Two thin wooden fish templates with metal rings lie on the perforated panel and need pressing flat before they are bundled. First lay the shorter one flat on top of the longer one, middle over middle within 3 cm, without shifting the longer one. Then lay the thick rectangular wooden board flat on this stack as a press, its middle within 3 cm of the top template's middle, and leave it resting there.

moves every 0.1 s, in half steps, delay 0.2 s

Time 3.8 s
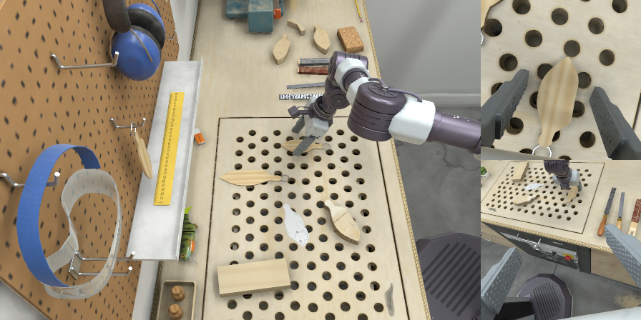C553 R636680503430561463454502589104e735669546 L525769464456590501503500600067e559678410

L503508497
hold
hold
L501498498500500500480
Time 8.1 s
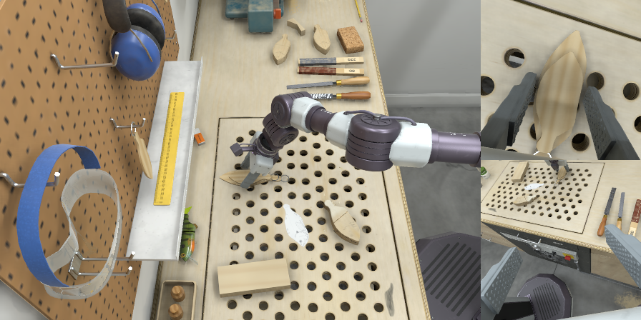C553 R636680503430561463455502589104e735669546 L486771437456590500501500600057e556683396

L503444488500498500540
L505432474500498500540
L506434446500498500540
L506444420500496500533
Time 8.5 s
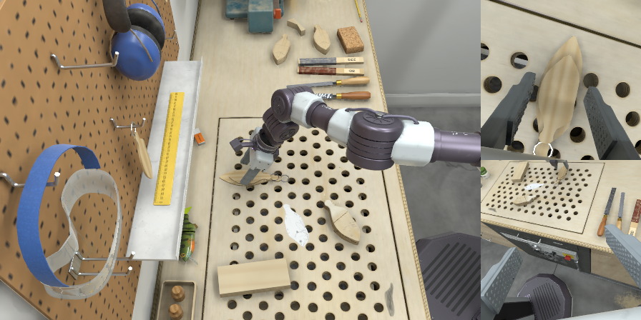C553 R636680503430561463454502589104e735669546 L486764437456590500500500600062e556679394

L507464403500496500500
L508480397500496500500
L507492394500496500500
L506496396500496500500
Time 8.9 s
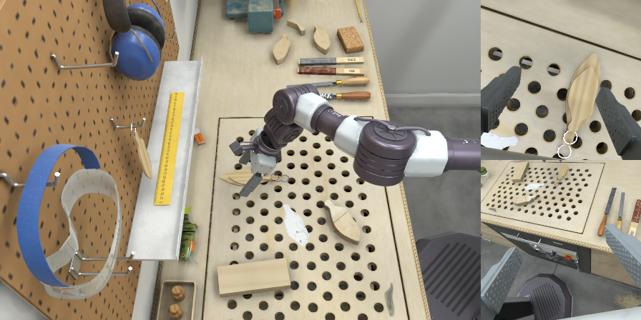C553 R636680502430561463454502589104e736669546 L487753419456590499498500600102e558674374

L508498397500496500500
L509498395499496502500
L510500397499496502500
L508504397500494500500
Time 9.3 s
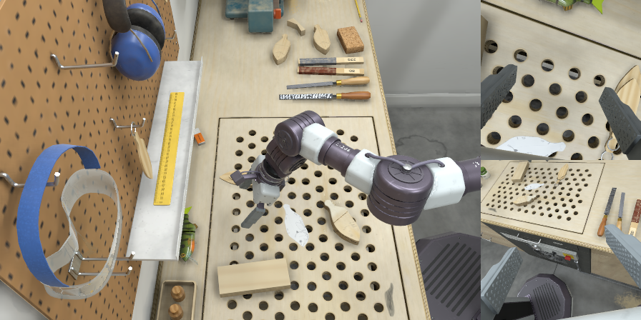C553 R636680503430561463454502589104e735669546 L488752400456590498495500600104e562676360

L506508405
L508510412500496500500
L507514424
L507516433499498502500
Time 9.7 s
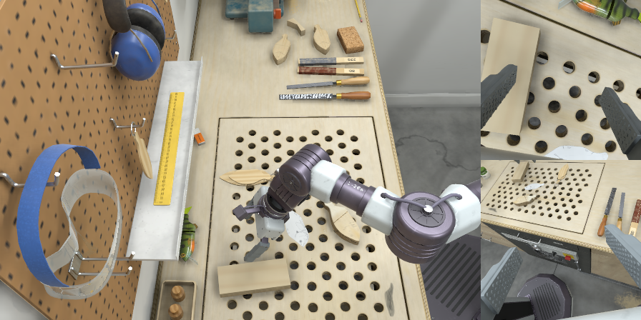C553 R636680502430561463454502589104e735669546 L489754378456590497492499600104e568682345

L505518448499498502500
L504518460
L502510479
L503502493
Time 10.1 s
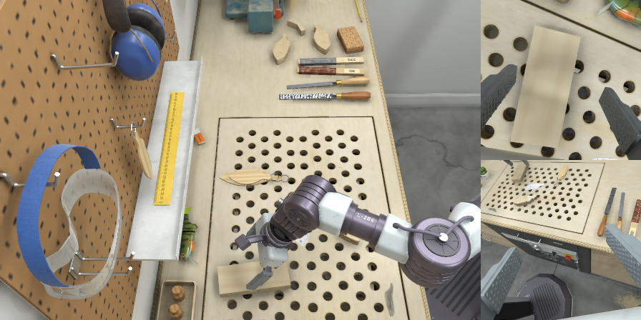C553 R636680502430561463454502589104e735669546 L490757364456589496491499600104e573687337

hold
hold
hold
hold
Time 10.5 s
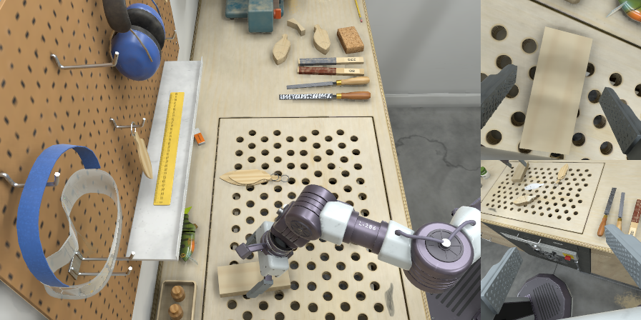C553 R636680503430561463455502589104e735669546 L490759361455589496491500600104e574688335

L504496502
hold
L504496502
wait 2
L504514500500498500500
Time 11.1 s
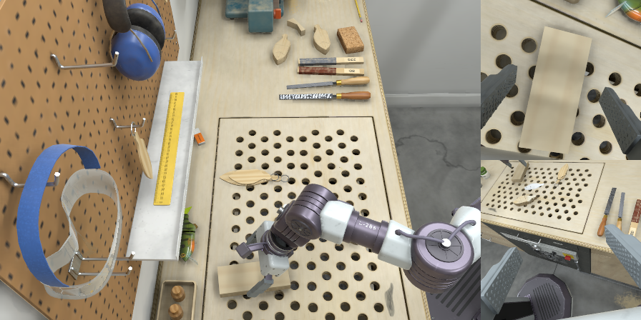C553 R636680503430561463454502589104e735669546 L490759362455589496491500600104e574688335

L506532501500496500490
L506538501
L504534500500498500485
L504526502
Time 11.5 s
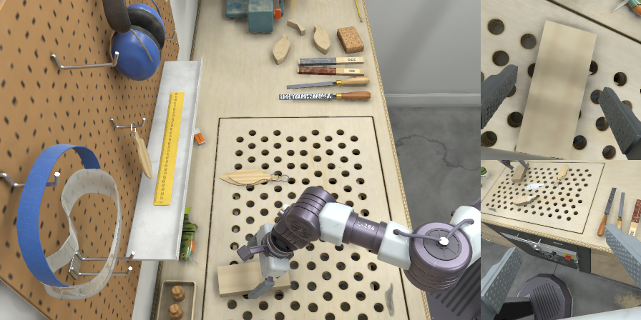C553 R636680503430561463455502589104e735669546 L490764362456589495489500599099e574688336

L504520500
hold
L503500499
hold
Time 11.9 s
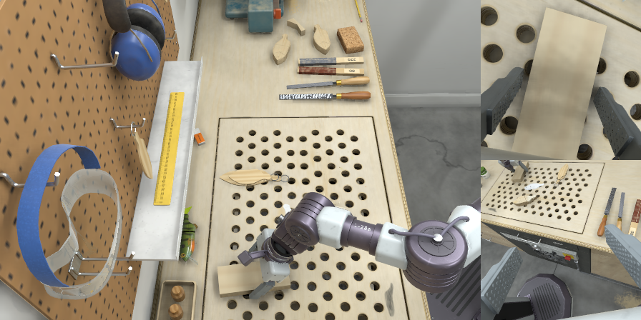C553 R636680503430561463454502589104e735669546 L490770362456590495488500599087e573689336

L502498501500500500468
hold
hold
hold
hold
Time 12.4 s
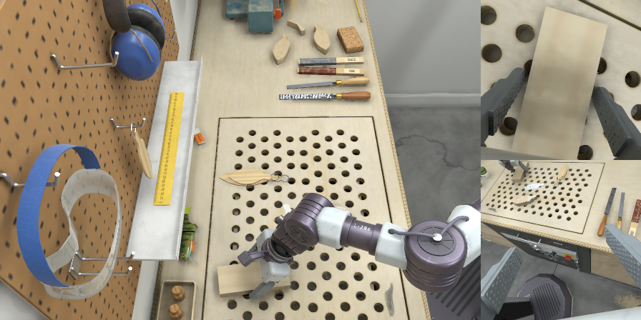C553 R636680503430561463454502589104e735669546 L490770362456590495488500599081e573689337

hold
L504494500
L504482500
L502468501
